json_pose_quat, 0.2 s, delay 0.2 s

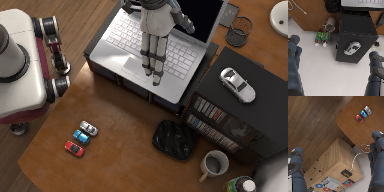R 491 35 523, 0 0 -100, 0 100 0, 126, tips 0 -75 145, 23 74 147, 0 74 147, -23 74 147. L 477 579 502, 37 22 -90, -64 77 -7, 126, tips 0 76 145, 23 -74 147, 0 -74 147, -23 -100 132. Camera 807 416 1210, -32 9 -94, 27 96 0
{"right": {"position": [0.491, 0.035, 0.523], "rotation": [0.001, 0.000, 1.000, 0.000], "gripper": 0.126, "thumb": [0.000, -0.075, 0.145], "index": [0.023, 0.074, 0.147], "middle": [0.000, 0.074, 0.147], "ring": [-0.023, 0.074, 0.147]}, "left": {"position": [0.477, 0.579, 0.502], "rotation": [0.215, -0.339, 0.915, 0.042], "gripper": 0.126, "thumb": [0.000, 0.076, 0.145], "index": [0.023, -0.074, 0.147], "middle": [0.000, -0.074, 0.147], "ring": [-0.023, -0.100, 0.132]}}

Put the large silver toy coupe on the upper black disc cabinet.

{"done": true}
